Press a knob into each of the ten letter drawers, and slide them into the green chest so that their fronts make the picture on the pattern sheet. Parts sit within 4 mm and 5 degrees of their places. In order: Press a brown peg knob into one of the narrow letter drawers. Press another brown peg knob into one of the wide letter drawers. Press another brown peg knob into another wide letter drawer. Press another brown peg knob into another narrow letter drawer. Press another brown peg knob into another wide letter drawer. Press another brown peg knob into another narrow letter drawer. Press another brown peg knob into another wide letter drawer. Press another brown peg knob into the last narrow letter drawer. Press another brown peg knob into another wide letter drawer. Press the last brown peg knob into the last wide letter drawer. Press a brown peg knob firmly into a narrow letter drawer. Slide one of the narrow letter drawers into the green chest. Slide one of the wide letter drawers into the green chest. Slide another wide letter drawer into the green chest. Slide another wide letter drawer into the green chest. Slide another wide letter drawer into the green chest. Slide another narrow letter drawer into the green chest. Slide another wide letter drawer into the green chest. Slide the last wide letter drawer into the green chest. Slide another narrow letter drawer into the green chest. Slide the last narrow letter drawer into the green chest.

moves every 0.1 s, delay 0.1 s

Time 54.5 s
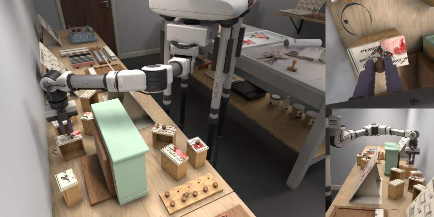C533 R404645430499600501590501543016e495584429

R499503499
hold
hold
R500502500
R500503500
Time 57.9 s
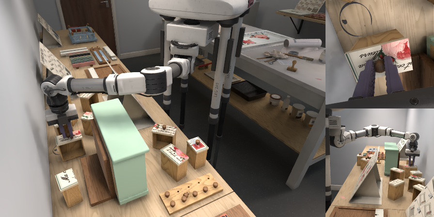C533 R404649430499600501590501543016e494586429

hold
R500501501
hold
hold
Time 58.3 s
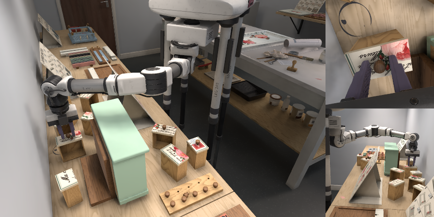C533 R404650430499600501590501543036e494586429

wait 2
R500496500
R500490500
R500482500
R500475500
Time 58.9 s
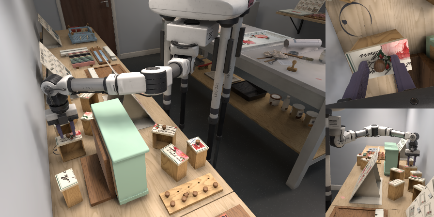C533 R404648430499600501590501543036e494585429

R499463500
R499454499
R503449496
R510450492
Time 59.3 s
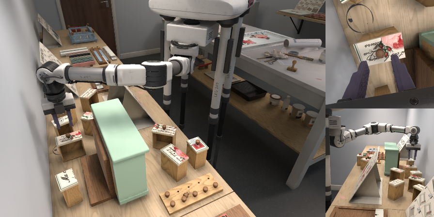C533 R404634430499600501590501543036e494579431

R522456487
R532463484
R539473480
R541482477
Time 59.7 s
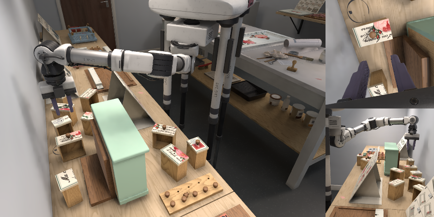C533 R411615425499600501590501543036e501570431

R544490475
R546494474e542493495
R546496474
R545496474
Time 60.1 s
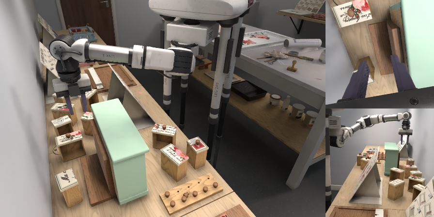C533 R429610415498600501590501543036e518567428

R544497474
R544497473
R545495473
R546494473
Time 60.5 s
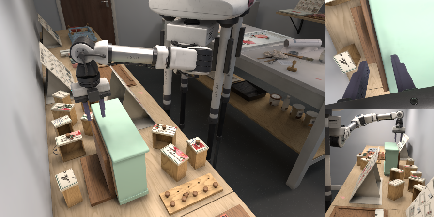C533 R447609404498600501590501543036e534567427

R547496473
R547499474
R547502473
R546504472
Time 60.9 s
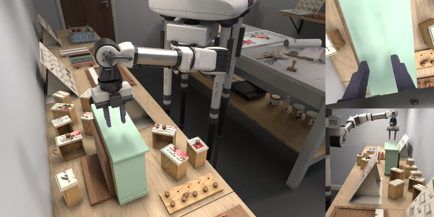C533 R467607393498600501590501543036e548568429

R545507470
R545510470
R546515471
R545518473
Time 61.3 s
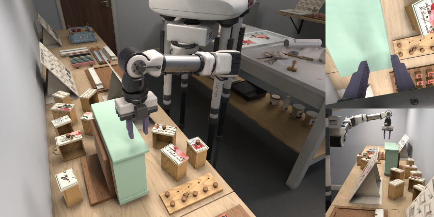C533 R485610381499600501590501543036e559571431

R541523474
R536529475
R530537479
R524543483
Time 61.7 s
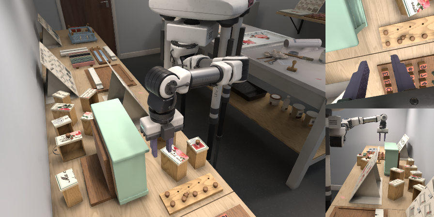C533 R502619370499600501590501543036e567577432

R517548488
R510551491
R504552495
R501552498
